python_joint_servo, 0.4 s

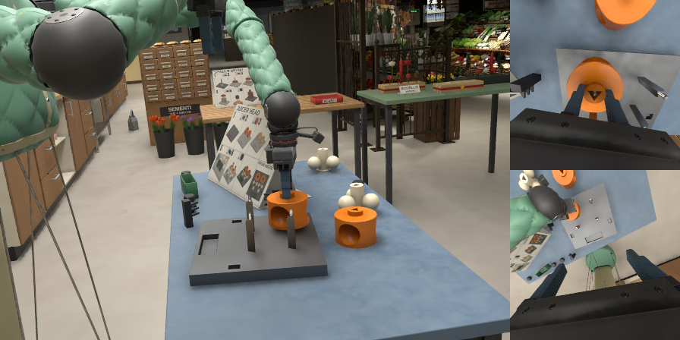R joints 80 32 -64 118 -89 112 -96, 640 -43 1320, 0 0 -100, 0 -100 0, 110. L joints 94 26 -124 96 90 -58 67, 771 69 949, 0 0 -100, -3 -100 0, 37. Torso joints 861. Base. Camera 870 -1137 1354, -14 95 -27, 99 12 -8
right.servo_j([1.395, 0.552, -1.112, 2.057, -1.545, 1.963, -1.668])
right.gripper.move(0.110)
left.servo_j([1.649, 0.452, -2.158, 1.680, 1.574, -1.010, 1.174])
left.gripper.move(0.037)
torso.move(0.861)
base.move(0.000, 0.000, 0.000)

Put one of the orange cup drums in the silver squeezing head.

right.servo_j([1.397, 0.551, -1.111, 2.057, -1.542, 1.965, -1.667])
left.servo_j([1.640, 0.443, -2.171, 1.669, 1.566, -0.994, 1.178])
left.gripper.move(0.000)
torso.move(0.858)
